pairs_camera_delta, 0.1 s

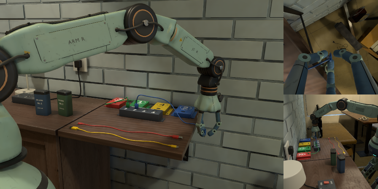R 242 142 932, -1 97 26, 24 25 -94, 18, tips 0 -17 146, 15 8 147, -15 9 147. Base. Camera 1159, 1 -97 -26

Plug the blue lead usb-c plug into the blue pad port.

position x=+0 y=-2 z=-1 rotation rx=+0.1 ry=-7.7 rz=-2.1 grip=+1 thumb thumb_x=+0 thumb_y=+0 thumb_z=+0 index index_x=+0 index_y=+0 index_z=+0 middle middle_x=+0 middle_y=+0 middle_z=+0
